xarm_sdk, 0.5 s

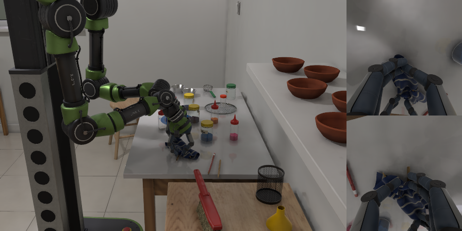R 434 -8 32, -1 0 -100, -100 6 1, 14, tips 0 -16 145, 12 15 147, -12 15 147. L 412 117 35, 0 0 -100, 99 15 0, 0, tips 0 3 141, 12 -2 143, -12 -8 145. Base. Camera 507 -1347 728, -7 93 -37, 100 7 -1
right.set_servo_cartesian([434.5, -7.6, 31.8, 179.6, 0.1, -93.3])
right.set_gripper_position(97)
right.move_thumb(0.0, -16.2, 145.1)
right.move_index(11.5, 15.1, 147.1)
right.move_middle(-11.5, 15.3, 147.0)
left.set_servo_cartesian([411.6, 117.0, 35.2, 180.0, -0.1, 98.4])
left.set_gripper_position(0)
left.move_thumb(0.0, 3.1, 140.7)
left.move_index(11.5, -2.3, 142.7)
left.move_middle(-11.5, -7.6, 145.0)
base.move(0.0, 0.0, 0.0)

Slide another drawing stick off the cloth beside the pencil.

right.set_servo_cartesian([434.0, -8.0, 29.3, 179.7, 0.1, -93.3])
right.set_gripper_position(95)
right.move_thumb(0.0, -15.8, 144.9)
right.move_index(11.5, 15.0, 147.1)
right.move_middle(-11.5, 15.4, 147.2)
left.set_servo_cartesian([411.4, 117.0, 35.2, 179.9, -0.1, 98.4])
left.move_thumb(0.0, -8.7, 134.0)
left.move_index(11.5, 5.7, 138.7)
left.move_middle(-11.5, 6.5, 138.4)
base.move(0.0, -0.1, 0.0)
